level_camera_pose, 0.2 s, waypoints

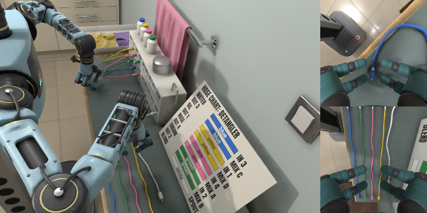R -28 683 481, 0 100 0, 94 0 34, 24, tips 19 -20 109, 19 20 109, -19 20 109, -19 -20 109. L -262 780 921, -1 100 0, 45 0 89, 23, tips 19 20 109, 19 -20 109, -19 -20 109, -19 20 109. Base. Camera 1590, 7 69 72, 99 -10 0
R493671370500600500594500534024t500500500i500500500m500500500r500500500 L435695480499600500545500589023t500500500i500500500m500500500r500500500 B500500500

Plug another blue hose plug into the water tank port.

Ri500501499r500499499 L434695480498600500546501589024i500499500
